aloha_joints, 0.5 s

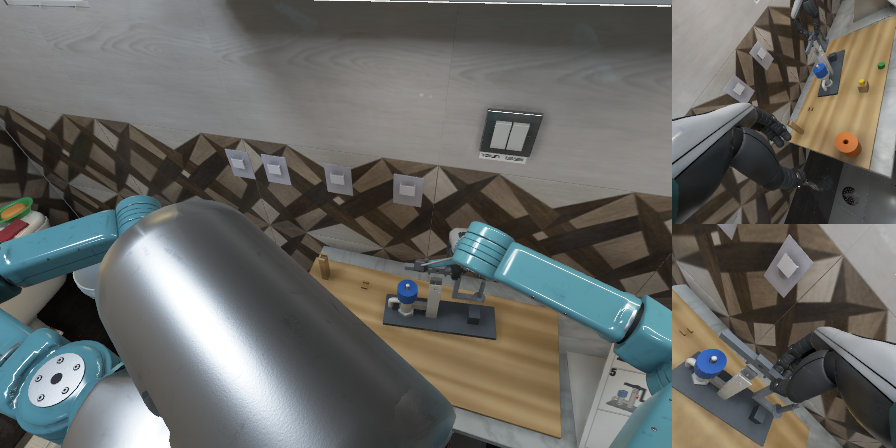R joints 79 40 -80 115 46 -80 68, 497 -125 196, 0 1 -100, 99 12 0, 4, tips 15 37 124, 23 56 125, 6 56 125. L joints 95 89 -90 139 79 -55 19, 358 279 238, 0 0 -100, -83 56 0, 46, tips 15 -16 125, 24 -78 126, 7 -77 125. Torso joints 390. Base. Camera 7 -111 848, 62 29 -73, 33 -94 -9
[1.651, 1.559, -1.569, 2.420, 1.385, -0.962, 0.324, 0.48, 0.015, -0.016, 0.125, 0.024, -0.078, 0.126, 0.007, -0.077, 0.125, 1.382, 0.694, -1.394, 1.999, 0.802, -1.395, 1.183, 0.05, 0.015, 0.037, 0.124, 0.023, 0.056, 0.125, 0.006, 0.056, 0.125, 0.390, 0.000, 0.000, 0.000]

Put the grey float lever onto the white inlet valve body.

[1.651, 1.559, -1.569, 2.420, 1.385, -0.962, 0.325, 0.48, 0.015, -0.016, 0.125, 0.024, -0.078, 0.126, 0.007, -0.077, 0.125, 1.330, 0.695, -1.416, 1.983, 0.741, -1.354, 1.192, 0.00, 0.018, 0.060, 0.115, 0.021, 0.045, 0.121, 0.005, 0.046, 0.120, 0.390, 0.000, 0.000, 0.000]
